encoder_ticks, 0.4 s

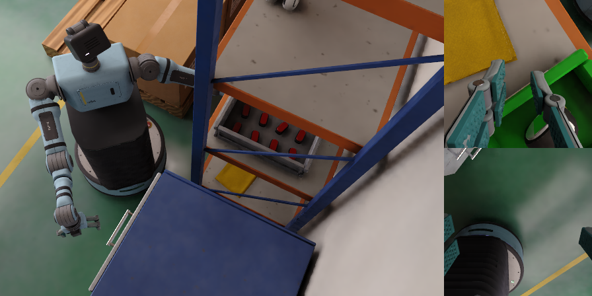R joints 70 0 45 0 -115 0, 553 -212 735, 0 0 -100, 0 -100 0, 120. L joints 32 63 50 74 -102 -109, 358 543 674, 17 -36 -92, -97 -21 -10, 27. Torso joints 98. Camera 1025 68 2367, -36 21 -91, 33 94 8
2841,2048,2564,2047,738,2048,120,2411,2759,2622,2885,885,805,27,98

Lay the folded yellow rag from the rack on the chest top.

2842,2049,2563,2048,739,2048,120,2444,2624,2789,2593,821,732,20,98
